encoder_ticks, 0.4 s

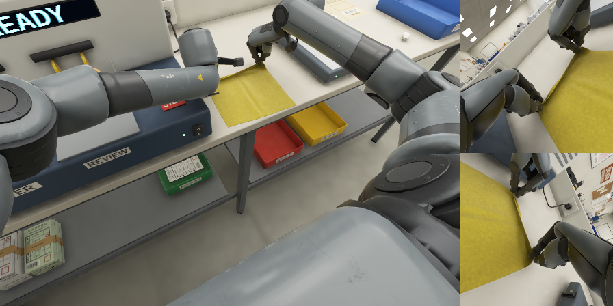R joints 31 68 -24 87 78 -57 -32, 657 -432 827, 16 -20 -97, 76 65 0, 0, tips 10 44 122, 23 44 122, 6 45 64, -14 42 57. L joints 98 1 -103 57 59 -40 78, 654 -258 827, 15 -8 -99, -89 42 -17, 0, tips 16 -39 124, 24 -52 125, 6 -49 124, -14 -43 56. Torso joints 530. Head -28 56. Camera 113 -34 1273, 49 -26 -83, -47 -88 0
2405,2823,1777,3034,2938,1399,1684,0,10,44,122,23,44,122,6,45,64,-14,42,57,3160,2064,871,2701,2721,1596,2935,0,16,-39,124,24,-52,125,6,-49,124,-14,-43,56,530,1729,2684

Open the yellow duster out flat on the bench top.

2427,2802,1763,3002,2931,1398,1671,0,20,63,115,22,27,114,6,45,64,-13,43,56,3148,2048,869,2663,2734,1608,2909,0,19,-61,116,23,-37,119,6,-41,120,-13,-42,57,530,1731,2684
